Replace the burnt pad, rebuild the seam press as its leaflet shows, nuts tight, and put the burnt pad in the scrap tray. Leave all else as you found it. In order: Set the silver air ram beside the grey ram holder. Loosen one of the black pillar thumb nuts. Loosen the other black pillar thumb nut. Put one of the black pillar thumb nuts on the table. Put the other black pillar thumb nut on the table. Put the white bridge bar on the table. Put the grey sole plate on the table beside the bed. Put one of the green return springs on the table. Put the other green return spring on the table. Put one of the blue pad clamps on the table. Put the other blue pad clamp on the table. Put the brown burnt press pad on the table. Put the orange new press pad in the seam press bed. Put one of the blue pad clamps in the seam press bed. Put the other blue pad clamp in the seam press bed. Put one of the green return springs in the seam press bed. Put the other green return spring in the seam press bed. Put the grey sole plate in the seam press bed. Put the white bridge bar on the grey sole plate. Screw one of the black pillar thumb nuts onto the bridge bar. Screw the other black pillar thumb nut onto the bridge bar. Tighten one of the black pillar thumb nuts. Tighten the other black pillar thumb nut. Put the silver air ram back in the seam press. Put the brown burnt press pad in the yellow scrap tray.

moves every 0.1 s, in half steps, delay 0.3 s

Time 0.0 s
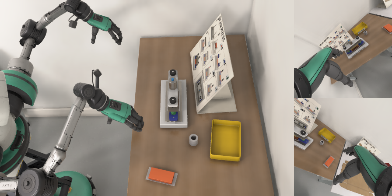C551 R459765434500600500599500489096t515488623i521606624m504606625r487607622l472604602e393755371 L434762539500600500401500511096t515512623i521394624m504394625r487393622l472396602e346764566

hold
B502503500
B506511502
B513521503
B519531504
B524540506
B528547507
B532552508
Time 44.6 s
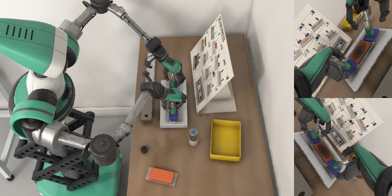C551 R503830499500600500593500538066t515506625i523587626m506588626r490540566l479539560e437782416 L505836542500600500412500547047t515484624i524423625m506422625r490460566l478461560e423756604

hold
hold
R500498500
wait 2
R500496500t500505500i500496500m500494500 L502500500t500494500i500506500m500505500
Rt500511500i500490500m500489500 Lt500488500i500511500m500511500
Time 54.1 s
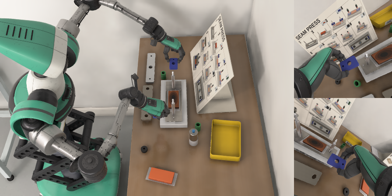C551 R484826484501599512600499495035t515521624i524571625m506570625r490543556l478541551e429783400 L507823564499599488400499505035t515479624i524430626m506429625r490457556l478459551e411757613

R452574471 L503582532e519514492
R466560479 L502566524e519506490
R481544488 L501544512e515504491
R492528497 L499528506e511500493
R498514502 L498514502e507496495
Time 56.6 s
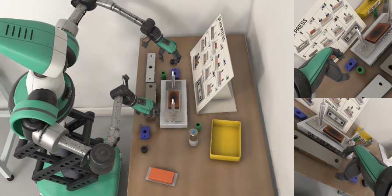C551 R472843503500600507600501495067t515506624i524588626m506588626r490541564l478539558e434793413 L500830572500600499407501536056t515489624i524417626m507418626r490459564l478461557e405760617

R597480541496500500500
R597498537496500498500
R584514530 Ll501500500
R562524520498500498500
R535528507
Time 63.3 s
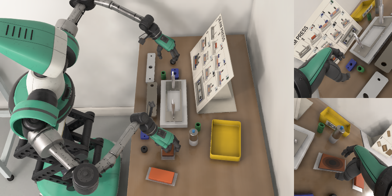C551 R494846454501600500593500463068t515505624i524588625m506588625r490539563l479539558e421793393 L499826571500600500409500542056t515489624i524417626m507418626r490459566l479461559e403760618

R492500473500538502500r500501501
R492500475498538500500r500500501
R492500473498538500500r500500501
R492500473500538500500e507494507
R495498471500538500500e510486505
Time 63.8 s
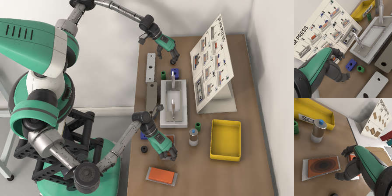C551 R492845447500600501574500433068t515505624i524588625m506588625r490540565l478540560e422793394 L499826571500600500409500542056t515489624i524417626m507418626r490459566l479461559e403760618

R496498474500536500500e511480507
R494500473500536502500e511480507
R494498473500538502500e511478507
R493500471500538500500e511476507
R495500471500538500500e510472505
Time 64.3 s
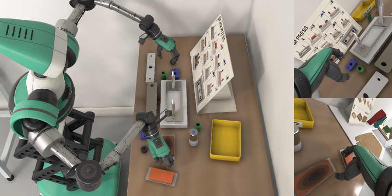C551 R491845439501600500547500412068t515505624i524588625m506588625r490540566l478540560e424792396 L499826571500600500409500542056t515489624i524417626m507418626r490459566l479461559e403760618

R495500471500538500500e509470507
R493500471500538502500e509470507
R493500471500538502500e509470507
R493504471500538500500e507474507
R494504473500536500500e505476507
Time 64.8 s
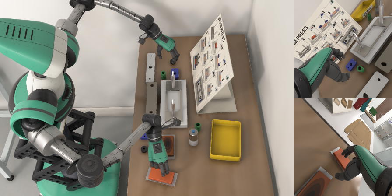C551 R489846432501600500513500401068t515505624i524588625m506588625r490540566l478540560e426785397 L499826571500600500409500542056t515489624i524417626m507418626r490459566l479461559e403760618

R494504475500532500500e505480507
R494504481500526502500e505488507
R497500488500518500500e504492504
R499500494500510500500
hold
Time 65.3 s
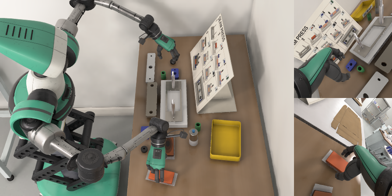C551 R487847425501600500480500402068t515505624i524588625m506588625r490540566l478540560e428778399 L499826571500600500409500542056t515489624i524417626m507418626r490459566l479461559e403760618

hold
hold
R498510500
R498518500
R498522500
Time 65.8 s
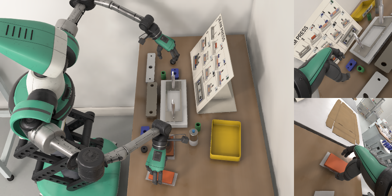C551 R487847423500600500471500404068t515505624i524588625m506588625r490540566l478540560e428777399 L499826571500600500409500542056t515489624i524417626m507418626r490459566l479461559e403760618

R498520502
R500512502
hold
hold
hold
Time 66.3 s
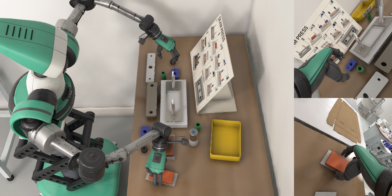C551 R487852423500600500471500404068t515505624i524588625m506588625r490540566l478540560e429779400 L499826571500600500409500542056t515489624i524417626m507418626r490459566l479461559e403760618

R498500498t500506500i500494500m500494500
R496500498t500512500i500488500m500489500
Rt500512500i500488500m500488500
Rt500511500i500489500m500489500
Rt500502500i499500500m500500499
Rt501510499i499497500m500498499r500500497l501500498
Rt501518497i499494499m500494498
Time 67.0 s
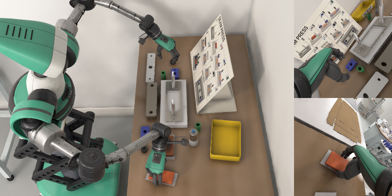C551 R486852423500600500471500404050t515514624i524578625m506578625r490540566l478540560e429779399 L499826571500600500409500542056t515489624i524417626m507418626r490459566l479461559e403760618

Rt501519497i500492499m500493498r500500497l501500497
R500492500t501521496i500488498m500489497r500500497
R500482502500498500500i499487498m500488497r500500497l500500498
R503466514500492500500r500500497l500500498e505470507
R507456531498484500500i499488498r500500497l500500498e511458515
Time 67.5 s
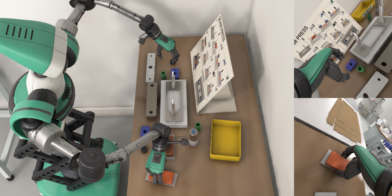C551 R486852423500600500471500404047t515516624i524578626m506578625r490540563l479540557e429779399 L499826571500600500409500542056t515489624i524417626m507418626r490459566l479461559e403760618

R511448553498472500500e514448525
R512450567498466500500t502521496r500501497l500501498e515452532
R513448574498462500500
R513450572498462500500
R513450572500462500500m499490498r500501499l500501498
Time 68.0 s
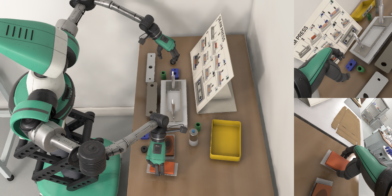C551 R488842431501600499486499401047t515515624i524577625m507577625r490540559l479540554e430771402 L499826571500600500409500542056t515489624i524417626m507418626r490459566l479461559e403760618

R511452571500462500500
R511454571498462500500
R511454571498462500500t502521496r499502499
R511452571500462500500
R511452571500462498500
